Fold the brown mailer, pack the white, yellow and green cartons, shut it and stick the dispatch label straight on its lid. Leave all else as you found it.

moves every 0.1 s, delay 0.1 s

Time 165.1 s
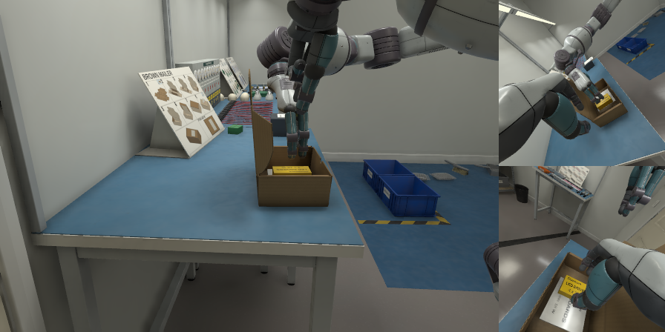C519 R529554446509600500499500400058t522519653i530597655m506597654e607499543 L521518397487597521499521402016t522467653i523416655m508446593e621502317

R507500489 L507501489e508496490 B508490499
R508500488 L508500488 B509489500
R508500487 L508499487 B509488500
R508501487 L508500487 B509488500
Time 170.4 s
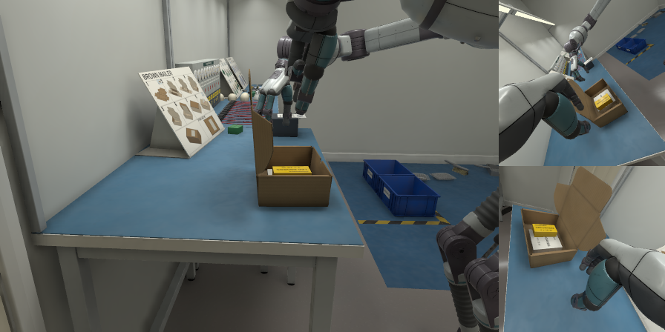C519 R522554518505600493423500436063t521516653i530600655m506600654e614495626 L521518397487597521499521402016t522467653i523416655m508446593e627495330

R480501553500520500500i500501500e519494518
R480501553500520500500e517493516
R479501553501519500500e515494513
R479501553501519500500t500499500i500501500m500501500e514497511
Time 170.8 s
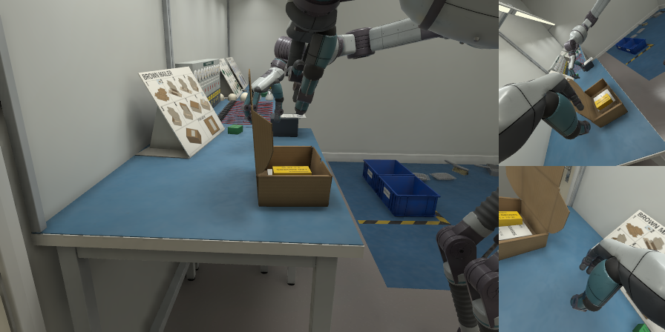C519 R513554539504600492409500459065t521515653i530601655m506601654e621493633 L521518398487597521499521402016t522467653i523416655m508446593e626495330

R479501553501520500500e513497510
R479501553500520500500t500499500i500501500m500501500e511498509
R479500552500519501500i500501500m500501500e509498507
R479501553501519501500t500499500i500501500m500501500e507498505
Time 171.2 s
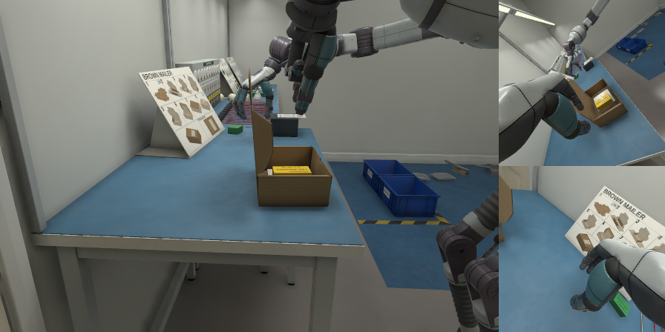C519 R505555561502600490401500486067t521514653i530602654m506602654e625492636 L521518397487597521499521402016t522467653i523416655m508446593e626495330

R480500552501520501500i500501500m500501500e504498503
R480502552501520500500t500499500i500501500m500501500e503499502
R479502552501520500500t500499500i500501500m500501500e501500501
R478501552501519501500t500499500i500501500m500501500e498499499
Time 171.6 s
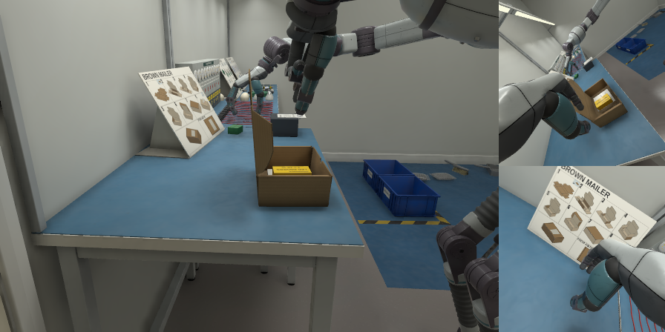C519 R496555582499600490401501513069t521513653i530603654m506603654e627491637 L521518397487597521499521402016t522467653i523416655m508446593e627495330

R479501553501519501500t500499500m500501500
R481500549501518501500
R488500532501512500500
R495501512501505500500
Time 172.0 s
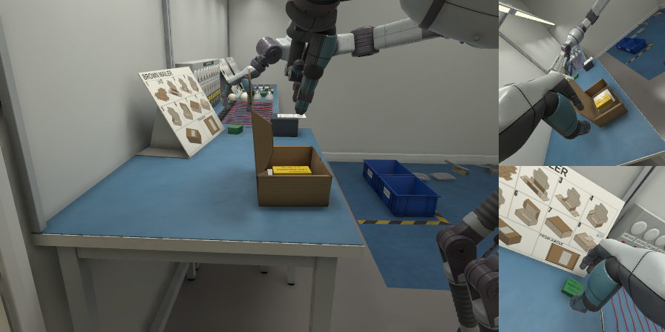C519 R489556601497600491407501536070t521513653i530603654m506604654e625492636 L521518398487597521499521402016t522467653i523416655m508446593e626495330

hold
hold
hold
hold
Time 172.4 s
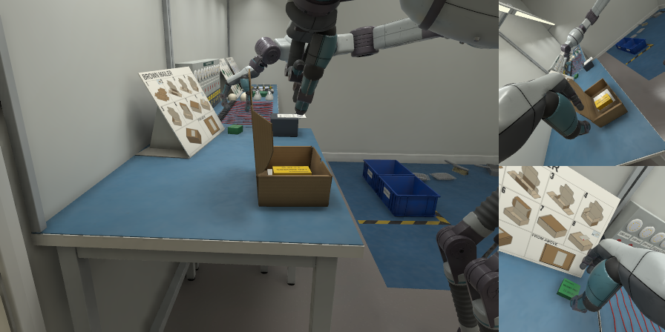C519 R489556601497600492407500537070t521513653i530603654m506604654e625492636 L521518397487597521499521402016t522467653i523416655m508446593e626495330

R499517496
R499534492e496512494
R500544492e496515493
R499537497e498512495
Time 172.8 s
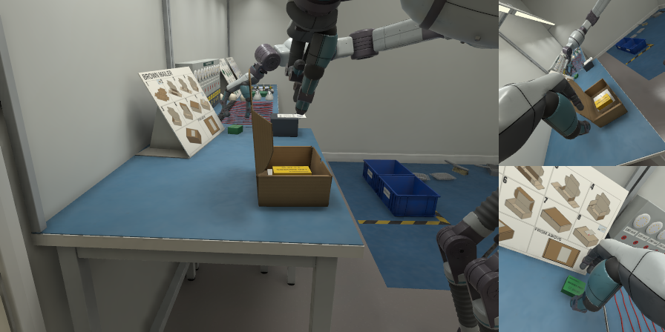C519 R489566599497600492407500537070t521513653i530603654m506604654e624496634 L521518397487597521499521402016t522467653i523416655m508446593e627495330

R500530499
R500523500t500502500i500498500m500498500
R500513500t500506500i500495500m500495500
Rt500507500i500493500m500494500
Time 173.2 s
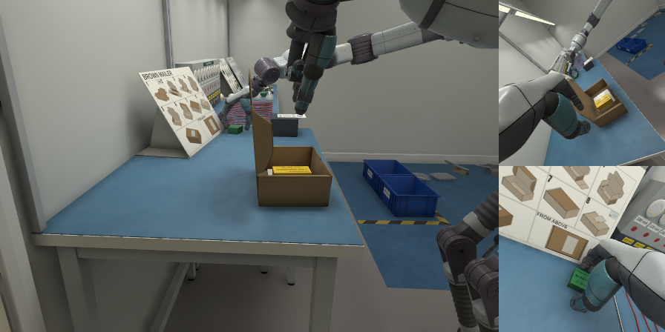C519 R489576599497600492407500537066t521515653i530601654m506601654e623500633 L521518398487597521499521402016t522467653i523416655m508446593e626495330

R499500501t500509500i500492500m500492500
Rt500510500i500491500m500491500
R499500501t500510500i500489500m500490500
R499500500t500509500i500489500m500489500
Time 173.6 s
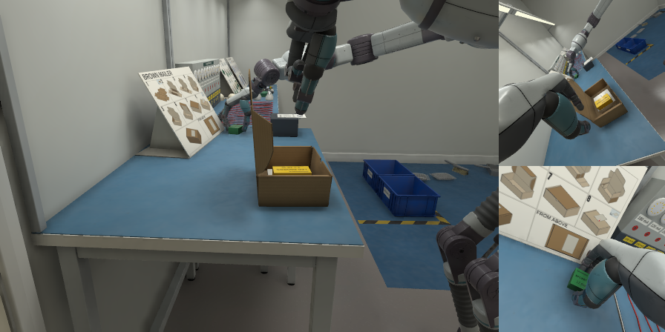C519 R488576599497600492407500537044t521526653i530590655m506591654e623500633 L521518397487597521499521402016t522467653i523416655m508446593e626495330

R499500500t500499500i499500500m500499500
Rt501508498i500495499m500499499
Rt502520495i500489497m500496498
Rt502528492i500483495m500492497
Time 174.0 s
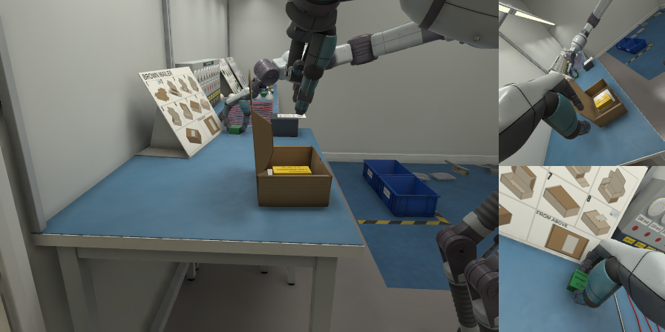C519 R488576599497600492407500537040t522528653i530588655m506589654e623500632 L521518397487597521499521402016t522467653i523416655m508446593e626495330

Rt502526493
Rt502527493i499481495m500489497
hold
R500491500
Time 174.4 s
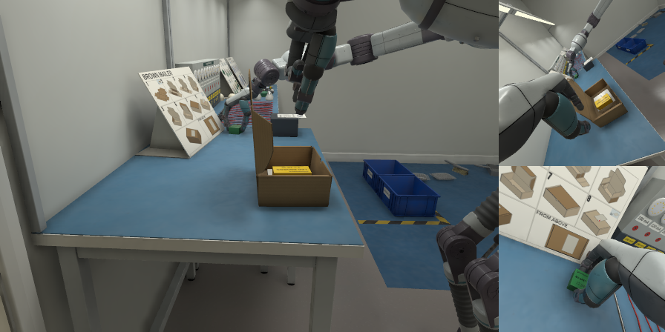C519 R488576599497600492407500537039t522528653i529587654m505588654e623500632 L521518397487597521499521402016t522467653i523416655m508446593e626495330

R500475500
R502462495
R506461485e501484505
R510471471500498500500e499488503
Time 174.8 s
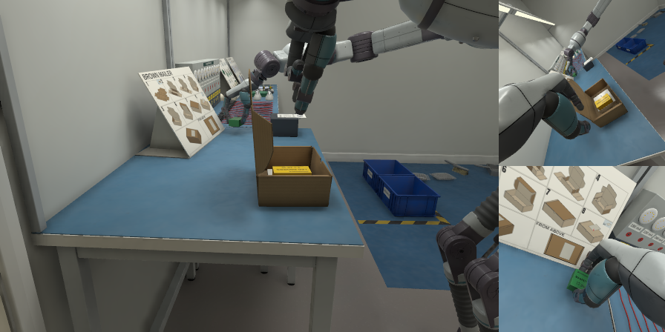C519 R489564597496600492407500537039t522528653i529587654m505588654e624495634 L521518398487597521499521402016t522467653i523416655m508446593e626495330

R513483458500496500500e498494500
R516494450500496499500e496501497
R517495446500496499500e494502495
R518497445500496499500e491503493
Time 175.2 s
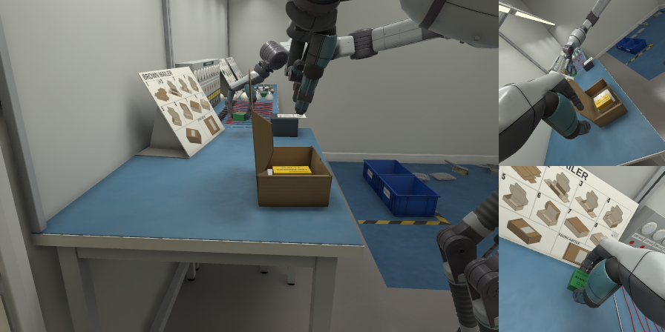C519 R495559578497600492405500532039t522528653i529587654m505588654e623494634 L521518397487597521499521402016t522467653i523416655m508446593e627495330

R517496445500495500500e490503492
R518496445500495500500e488503490
R518496446500496499500e488505489
R518497445499496499500e485505486
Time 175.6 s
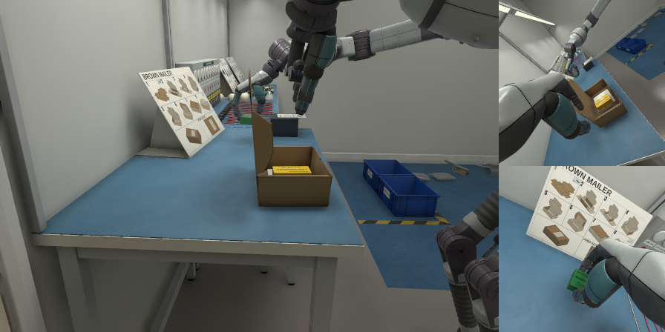C519 R502557556497600492404499526039t522528653i529587654m505588654e618496630 L521518397487597521499521402016t522467653i523416655m508446593e626495330

R518497445500495499500e484504485
R518497445500495500500e483503484
R518496446500496500500e482504482
R518497446500496499500e481506480
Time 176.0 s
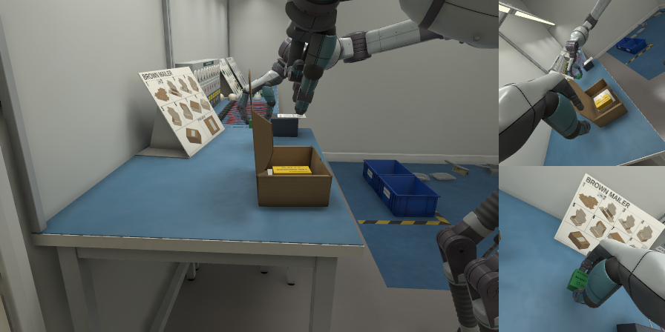C519 R510556534497600492402499520039t522528653i529587654m505588654e612498624 L521518397487597521499521402016t522467653i523416655m508446593e626495330

R518496445500495499500e479505477
R518497445500495499500e479505476
R517496445500496500500e479505474
R518497445500496500500t501527493e478506471
